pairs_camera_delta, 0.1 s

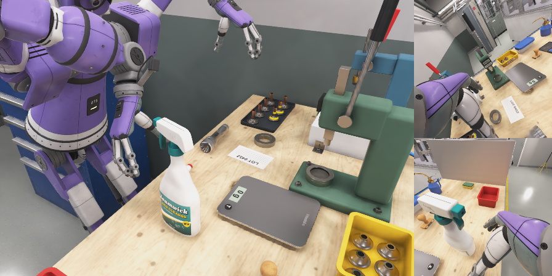R -129 37 694, 51 77 39, -53 64 -56, 96, tips 15 -12 123, 21 106 124, 4 106 125, -13 107 122. L 79 -244 862, 0 85 52, -86 -27 44, 96, tips 15 12 123, 21 -106 124, 4 -106 125, -13 -107 122. Camera 555, 0 -85 -52

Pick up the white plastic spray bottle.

R: position x=+3 y=+8 z=+7 rotation rx=-8.5 ry=+4.2 rz=+0.8 thumb thumb_x=+0 thumb_y=+0 thumb_z=+0 index index_x=+0 index_y=+0 index_z=+0 middle middle_x=+0 middle_y=+0 middle_z=+0 ring ring_x=+0 ring_y=+0 ring_z=+0 | L: position x=+0 y=+0 z=+0
